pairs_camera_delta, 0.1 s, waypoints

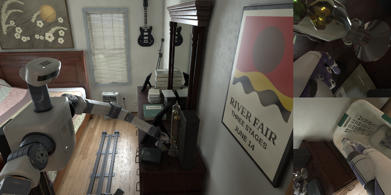R -74 413 836, 22 -24 94, 60 80 6, 30, tips 55 104 74, 27 143 97, 4 153 102, -18 145 98, -40 123 85. L 127 375 1455, -12 72 68, -93 17 -34, 38, tips 15 -11 114, 15 -84 115, 7 -43 75, -10 -40 67, -21 -39 59. Base. Camera 1852, -1 -91 -41

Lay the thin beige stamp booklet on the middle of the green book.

R: position x=+1 y=+0 z=+0 grip=-1 thumb thumb_x=+1 thumb_y=+0 thumb_z=+1 index index_x=+0 index_y=-1 index_z=+0 middle middle_x=+0 middle_y=+0 middle_z=+1 ring ring_x=+0 ring_y=+0 ring_z=+0 little little_x=+1 little_y=+0 little_z=+0 | L: position x=-1 y=+11 z=+3 rotation rx=-0.3 ry=+0.5 rz=+0.4 grip=+5 thumb thumb_x=+0 thumb_y=+4 thumb_z=+7 index index_x=+0 index_y=-4 index_z=+6 middle middle_x=+0 middle_y=+0 middle_z=-1 ring ring_x=+0 ring_y=+1 ring_z=-1 little little_x=+1 little_y=-1 little_z=+0 | base forward=+0 left=+0 turn_left=+0.0
